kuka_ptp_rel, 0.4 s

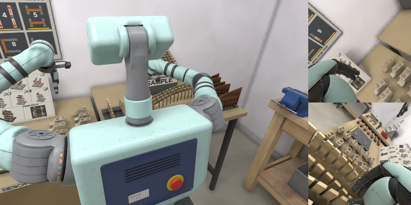R joints 77 56 -59 73 139 -82 -33, 580 -175 120, 0 4 -100, 11 99 4, 12, tips 13 27 104, 18 51 105, 3 52 105. L joints 82 65 -43 110 105 -113 94, 536 203 263, 0 0 -100, -100 0 0, 81, tips 13 10 103, 18 -89 104, 3 -89 105. Torso joints 231. Base. Camera -317 132 658, 77 -36 -52, -40 -92 4

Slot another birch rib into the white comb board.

R: PTP_REL {A1 -0.19, A2 0.11, A3 0.06, A4 0.07, A5 -0.02, A6 0.03, A7 -0.14}
R: GRIP(11.4)
